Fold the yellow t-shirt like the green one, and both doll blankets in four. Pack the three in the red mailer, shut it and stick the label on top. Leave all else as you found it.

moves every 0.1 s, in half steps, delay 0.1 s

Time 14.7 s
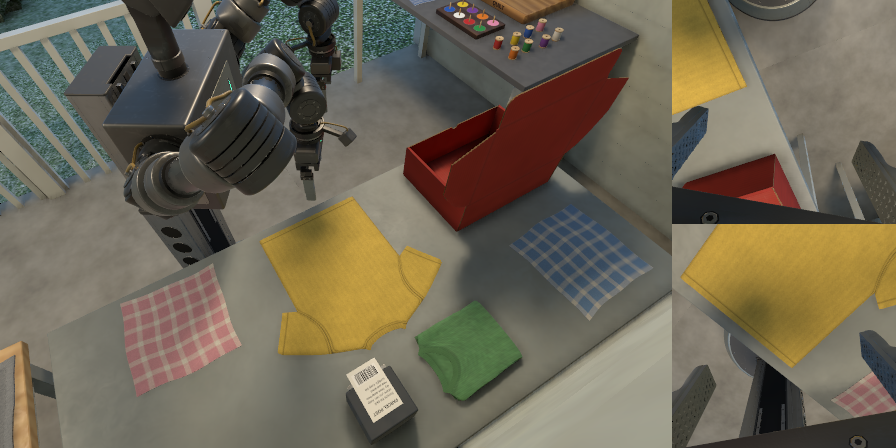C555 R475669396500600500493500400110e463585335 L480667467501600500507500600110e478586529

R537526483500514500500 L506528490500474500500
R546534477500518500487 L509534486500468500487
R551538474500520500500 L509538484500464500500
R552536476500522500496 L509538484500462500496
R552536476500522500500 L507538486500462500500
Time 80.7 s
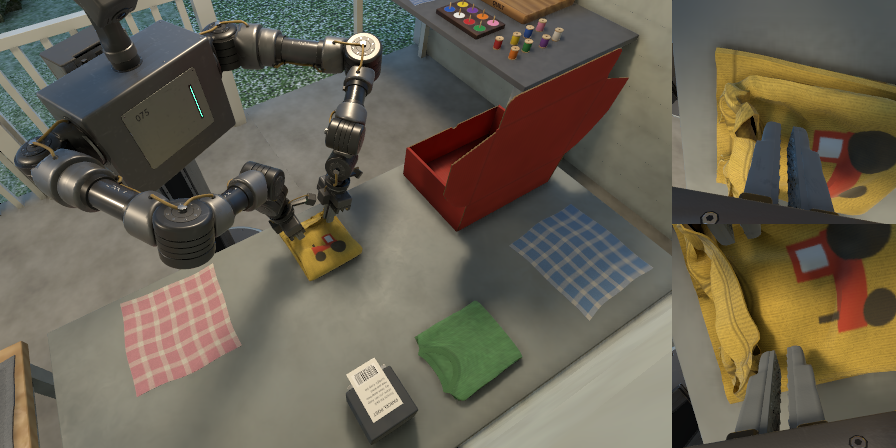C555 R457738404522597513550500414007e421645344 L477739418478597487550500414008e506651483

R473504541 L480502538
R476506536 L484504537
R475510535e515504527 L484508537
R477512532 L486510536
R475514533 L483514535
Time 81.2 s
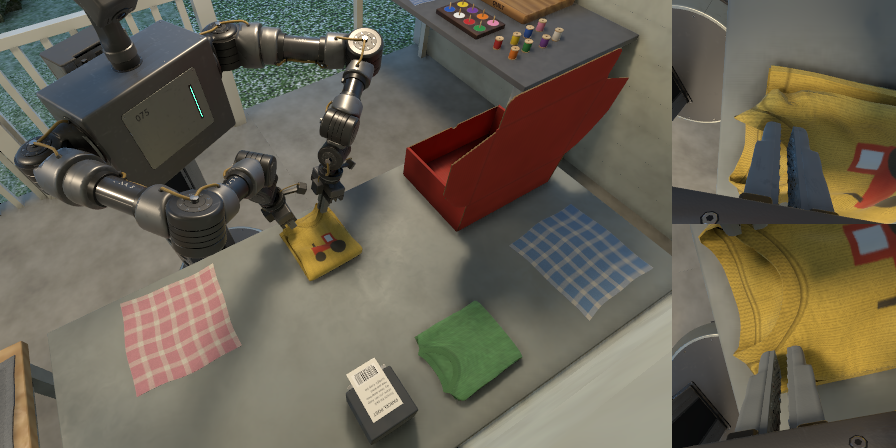C555 R451739414522597513550500414007e425646350 L472740427478597487551500414008e506652491

R477516532 L483516535e501504522
R481514525 L486514528e500504518
R486512520 L490510521500500500497
hold
hold
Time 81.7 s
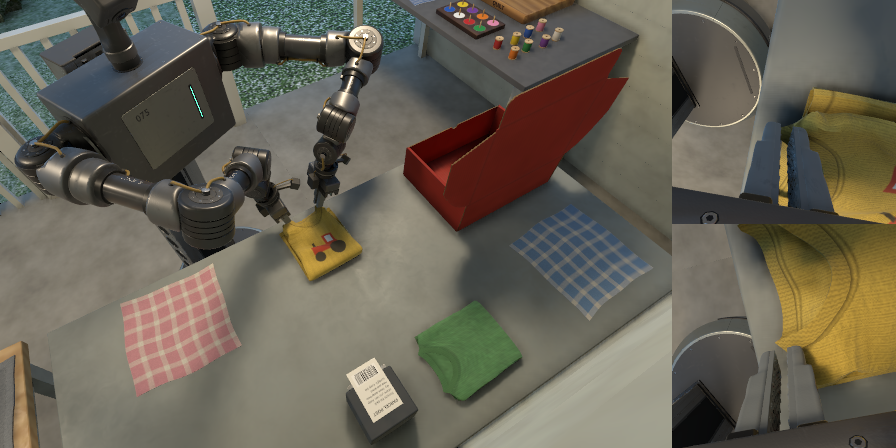C555 R446742421522597513550500414007e427649357 L469743435478597487551500414008e507654496

L500500500500500500506
hold
hold
hold
hold
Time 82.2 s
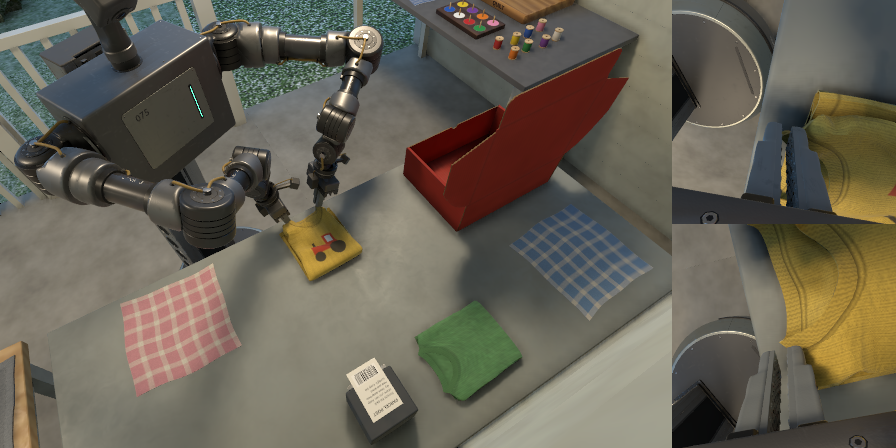C555 R446743421522597513550500414007e427650357 L469743435478597487550500414006e507654497

hold
R495488503500500500504 L497486505501500498506
R489474507499500502513 L494472510503500497515
R483464506497498505500 L493462514505498495500
R482462502496494507504 L491460512504496493503
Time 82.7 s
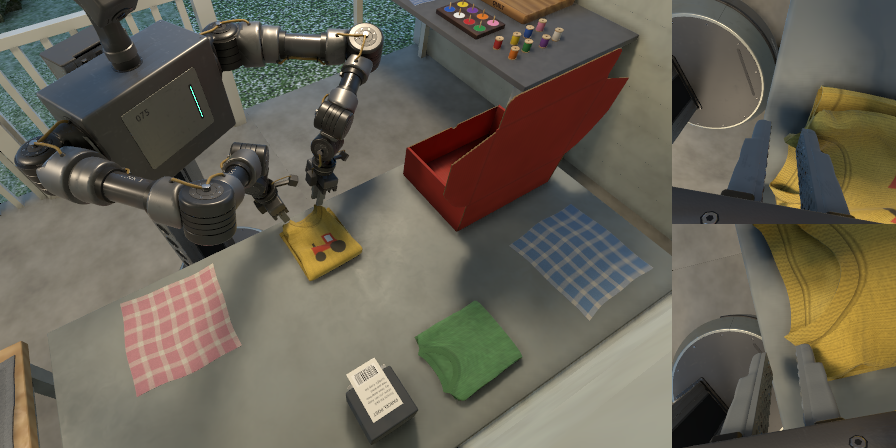C555 R445740422521597512551500414020e428648358 L468740436479597488551500414021e507652497

R483468496494486508500 L493466506504488493500
R487474489493480506504 L496474499505480495504
R490480482495476503500 L497482497507476496500
R491482478495474503504 L495482495507474496504
R493484471495474505500 L495484495505474497500
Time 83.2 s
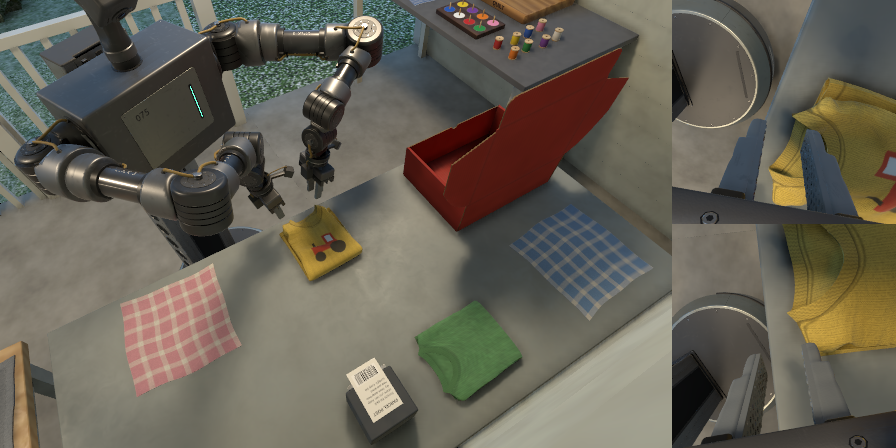C555 R441733419515598510563498422032e427640358 L467733437486598490562501422032e507646494

R496486466495476505503 L494484493505476497503
R499486461495476503500 L494486491505476497500
R502486456495474503504e484476469 L493486489505474497504
R502488448495474503500e482476465 L493488487505474497500
R505490443495476503503e479478462 L492490485505474497503
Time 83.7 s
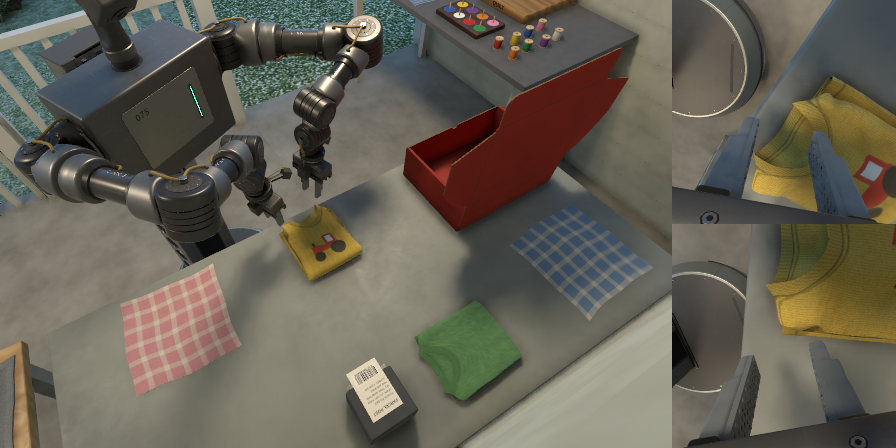C555 R441729410509599508578498438039e424635351 L466729435491599492578502438039e506643488

R508492437495476503500e476482460 L492492483505476497500e491484461
R512490429495474505504e474482459 L494490481505476497504e488472458
R515492425495474505500e472482457 L495490479505476497500e490472457
R516494418495476503504 L493494477505474497504e488482456
R520494409495476503500 L494496473505474497500e487486454
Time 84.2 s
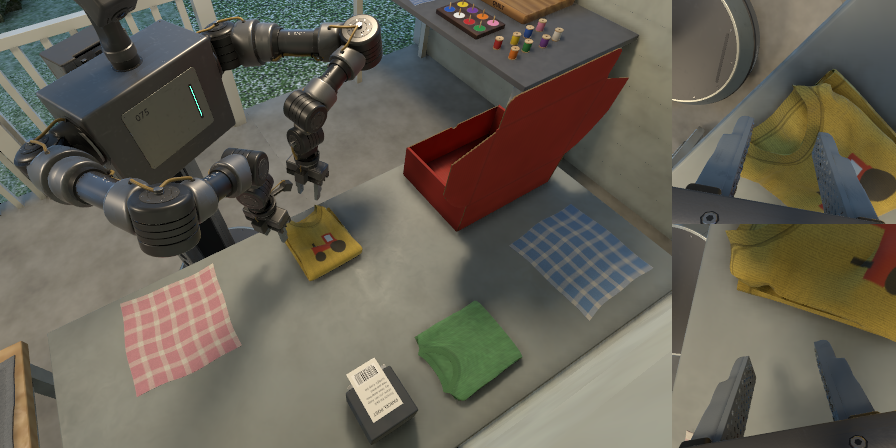C555 R443727393504600506590499457050e418631341 L464727431495600495590502456050e505637479

R523494404495474503503 L495496470505474497503e485480452
R527496395495474503500 L496494466505476497500e482480451
R526500393495476503500 L496496464505476497500
R525498406495480503500 L495498468505480497500
R521498430496484501500 L498500474503484497500
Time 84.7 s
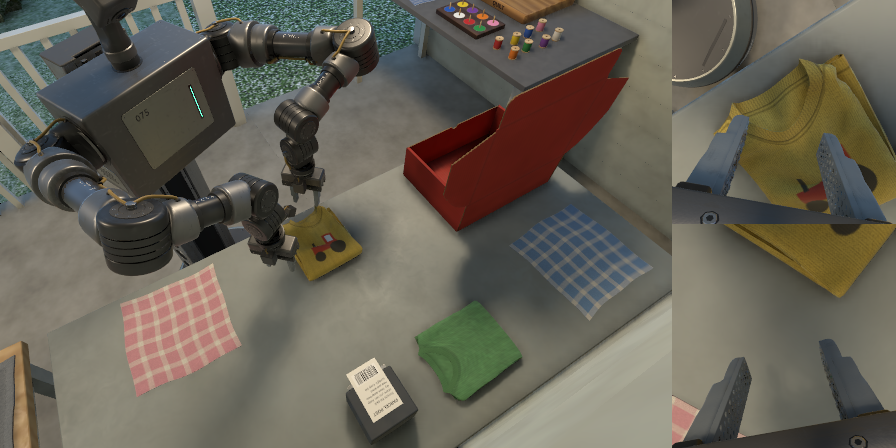C555 R449726368500600502597500477053e410628331 L463726423499600499597501477053e501633467

R512498462 L499500486
R503500487498498500505 L499500496500498500505
R500500500498500500500
hold
R500500500500500500497
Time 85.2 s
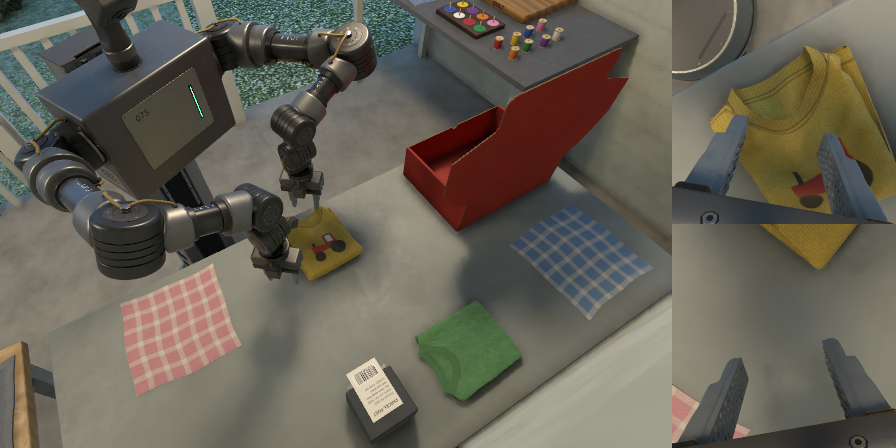C555 R452726361500600500598500482058e408627329 L463726420500600500598500481058e499633463

L500500500500500500497
hold
hold
hold
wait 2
B500500495
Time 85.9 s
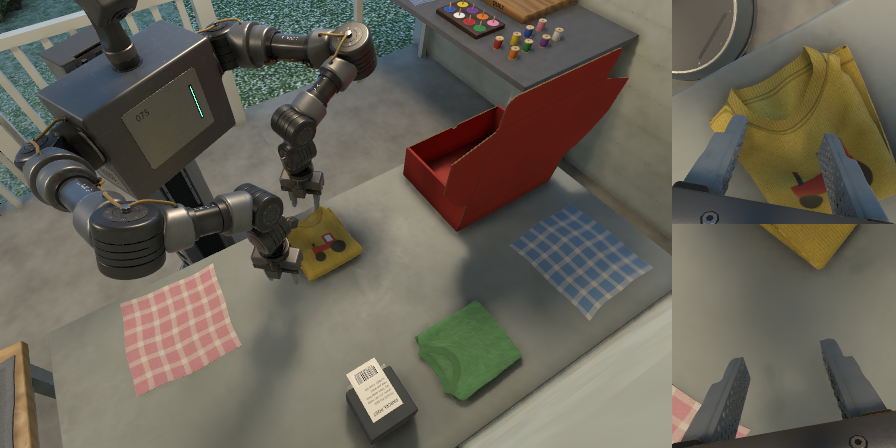C555 R452726361500600501598500482055e408627329 L463726420500600500598500481055e499633463

B500500485
B500500473
B500500462
R497500497 L497500497 B500500452
B500500444
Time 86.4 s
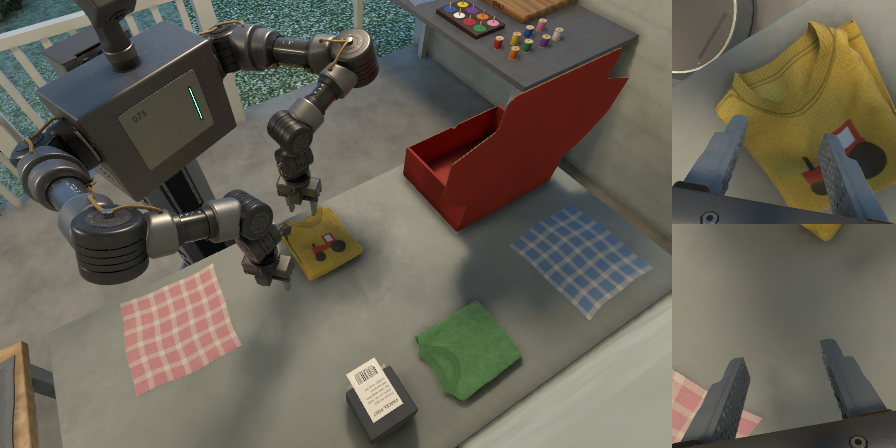C555 R445726355500600500597500475055e400627326 L460726413499600500597501475055e500633453

B500500435
R498498500 B500500429
L498498499 B500500425
B500500421
R498500500 B500500417
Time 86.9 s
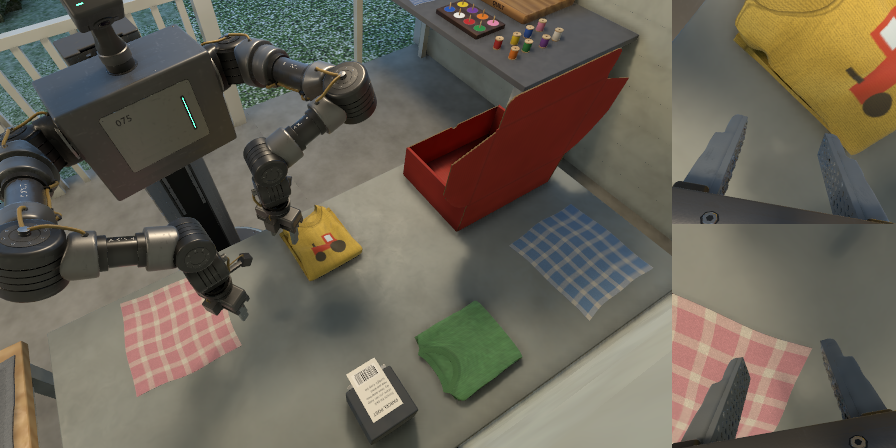C555 R419726338500600501588500453055e368627320 L447726391499600500588501453055e495633420

B500500417
B500500420
B500500423
B500500426
B500500433
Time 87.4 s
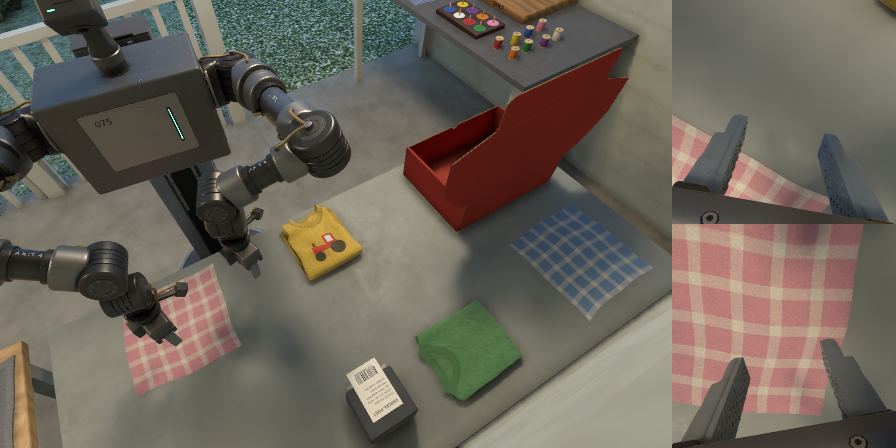C555 R382726326500600501570500429055e328627324 L425726368500600500570501429055e479633382

B500500440
B500500450
L502500501 B500500458
R504500501 B500500468
L502500501 B500500480
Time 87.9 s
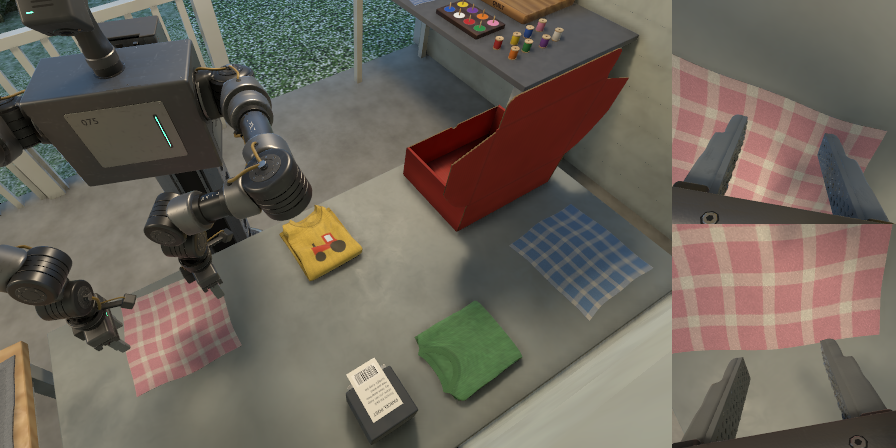C555 R355726324500600501554500416055e302627333 L406726357500600500554500416055e462633359

L502500501 B500500492
R504498499 L504500501
hold
hold
hold
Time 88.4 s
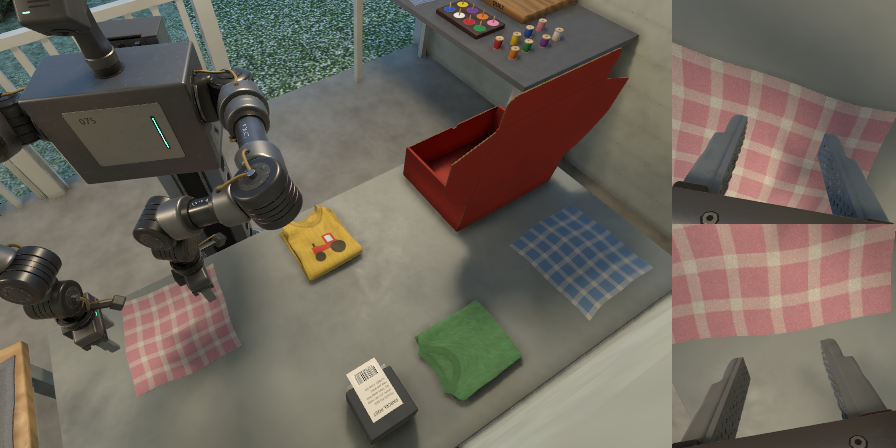C555 R351726325500600501551500414055e298627336 L403726355500600500551500414055e459633355

hold
R499508502 L500508500
R499520506500502500503 L501520498500502500503
R496534509500504500500 L501534496500504500500
R494542510500506500496 L501540494500506500497
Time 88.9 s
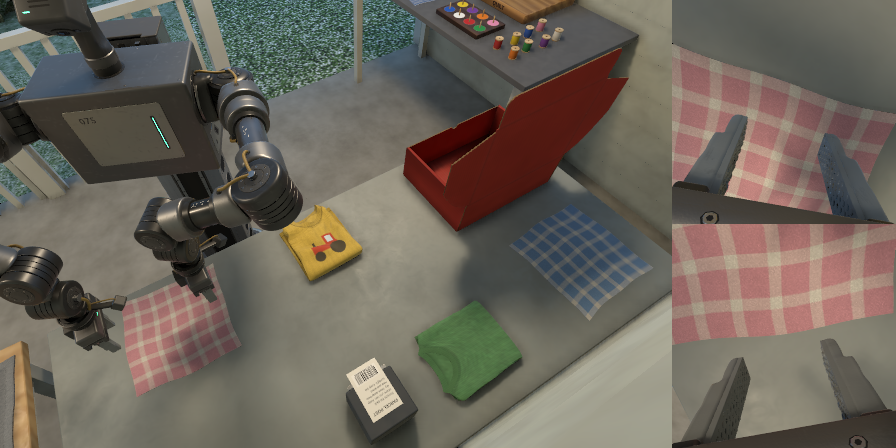C555 R351728325500600501551500414056e298628335 L403728355500600500551501414055e459635355

R494546508500506500500 L501546496500506500500
R496546507498506500493 L503546495498506500493
R497546507498506500500 L501546496498506500500
R499548506500506500500 L501546496
R499548502500504500500 L500548500500504498500
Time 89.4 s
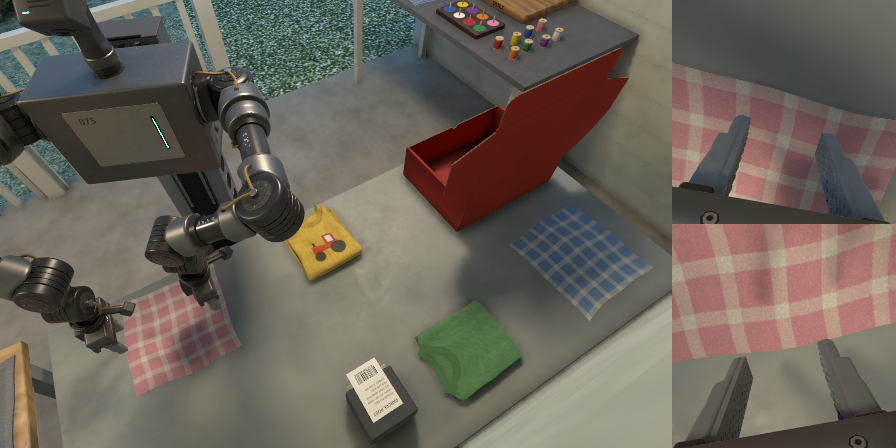C555 R350739327500600500546500411051e299637334 L403739354500600500546500411051e459644355

R498546500 L500546500
R498538500500502500503 L500538500
R500528502e506516499 L500528500500500500503
R500514500 L500514500
R500504500498500500496
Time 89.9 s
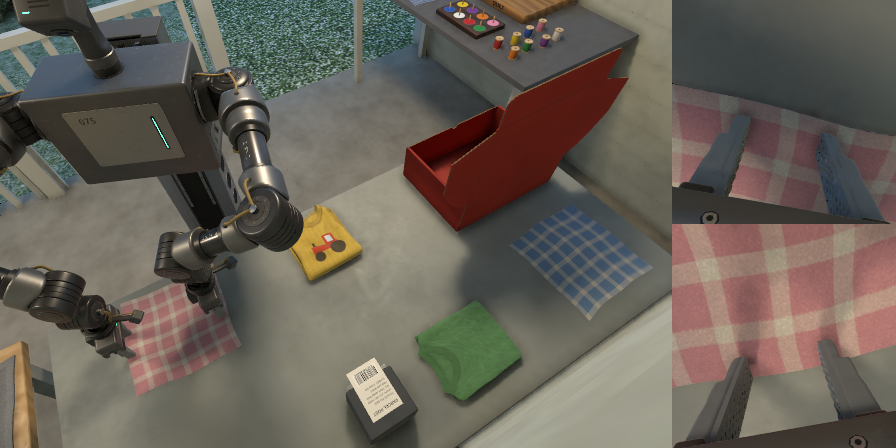C555 R350749327500600500544500410054e300645334 L403749353500600500544500410051e457652354

L500500500500500500496
hold
hold
hold
hold
R500502502 L500500502
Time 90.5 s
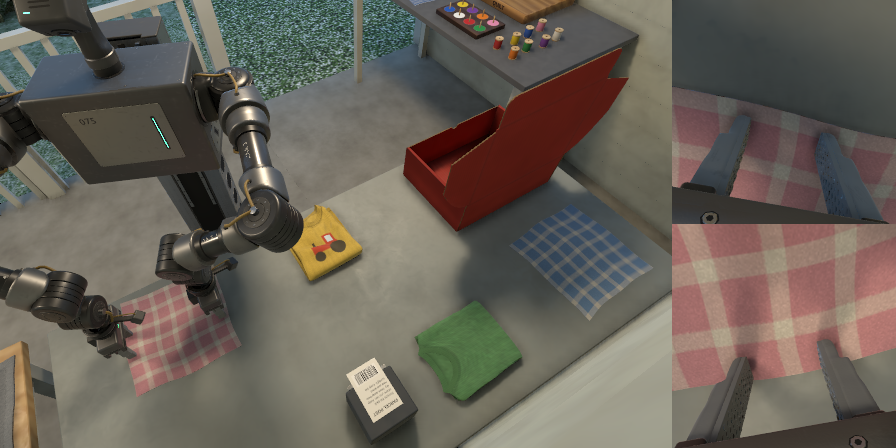C555 R350750327500600500544500410050e300645334 L403750353500600500544500410050e457653354

L500502502
R500506500 L500506500
R500506500 L500508500
R500506500 L500506500
R500506500 L500508500
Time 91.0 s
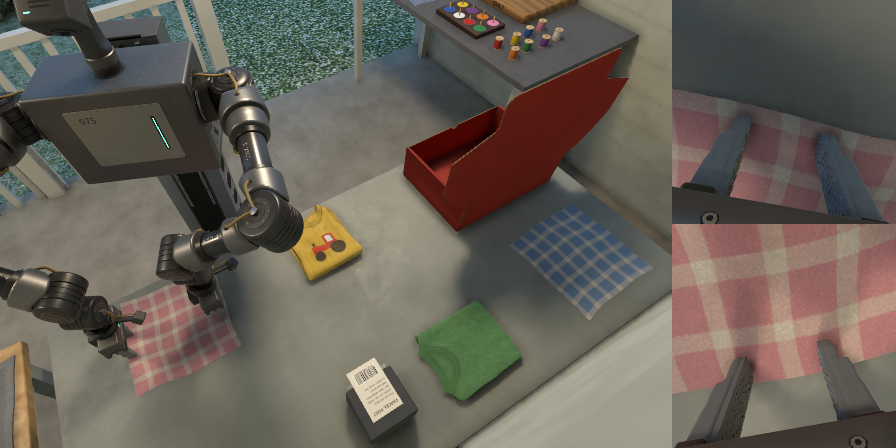C555 R350750327500600499544500410050e301645334 L403750353500600500544500410050e457653354

hold
L500506500
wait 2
R500506500500500500493 L500506500500500502493
hold
R500504500
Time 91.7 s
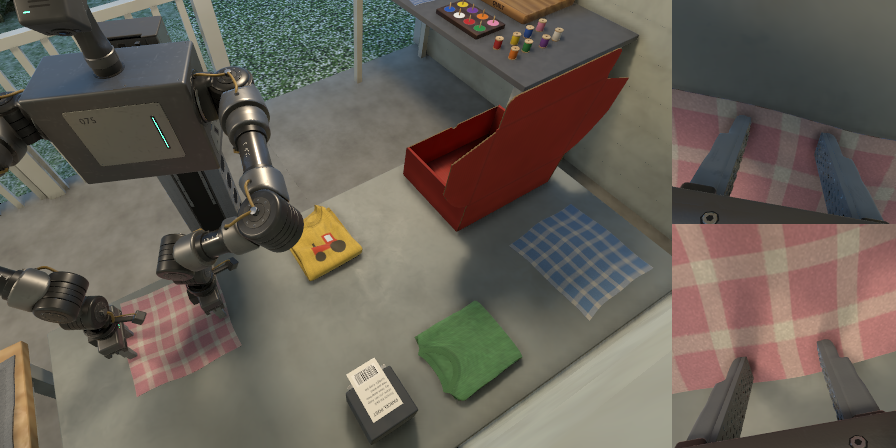C555 R350751327500600499544500410050e301646334 L403750353500600500544500410050e457653354

L500506500500500500504
hold
R500506500
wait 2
R500504500502500500495 L502504500502500500493
L502506500
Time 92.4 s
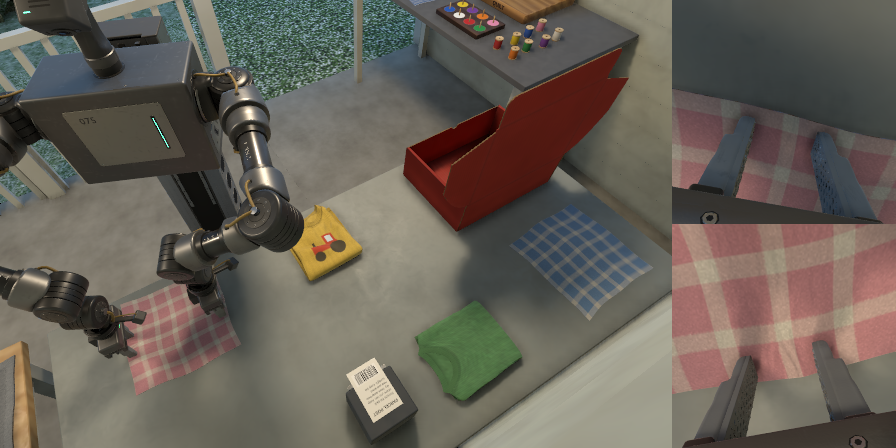C555 R350751327500600499544500410043e301646334 L403750353500600499544499410044e457653354

R500506498
hold
R500506498500500500494 L500506500500500500495
hold
hold
